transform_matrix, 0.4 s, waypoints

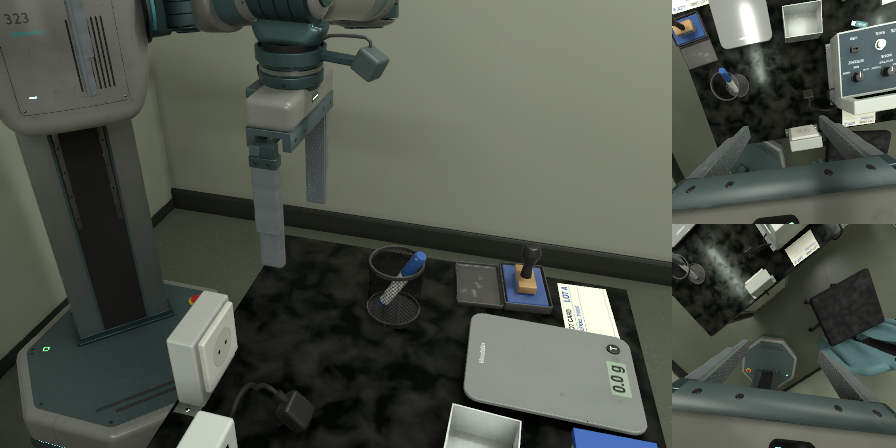R 511 -79 370, 0 0 -100, 0 -100 0, 128. L 710 157 240, 0 0 -100, 68 -73 0, 128. Camera 1210 -76 584, -73 42 -53, 49 87 1
right matrix: 1.000 0.000 -0.002 0.511 0.000 -1.000 -0.001 -0.079 -0.002 0.001 -1.000 0.370; gripper: 0.128
left matrix: 0.731 0.682 -0.004 0.710 0.682 -0.731 0.000 0.157 -0.002 -0.003 -1.000 0.240; gripper: 0.128

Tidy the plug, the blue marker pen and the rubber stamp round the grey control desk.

done
